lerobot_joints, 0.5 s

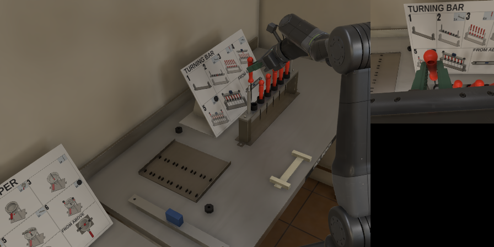R joints 2 27 70 47 51 113, 683 56 294, 58 54 -60, 69 -72 2, 16. Torso joints 405. Base. Camera -460 473 962, 80 -11 -59, -20 -98 -9
{"j1.pos": 2.4, "j2.pos": 26.9, "j3.pos": 70.4, "j4.pos": 47.1, "j5.pos": 50.8, "j6.pos": 112.9, "grip.pos": 14, "t1.pos": 405.0, "forward.pos": 0.0, "left.pos": 0.0, "turn_left.pos": 0.0}

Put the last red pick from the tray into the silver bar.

{"j1.pos": 4.3, "j2.pos": 26.0, "j3.pos": 72.4, "j4.pos": 50.3, "j5.pos": 48.6, "j6.pos": 112.0, "grip.pos": 6, "t1.pos": 405.0, "forward.pos": -0.1, "left.pos": -0.1, "turn_left.pos": 0.0}
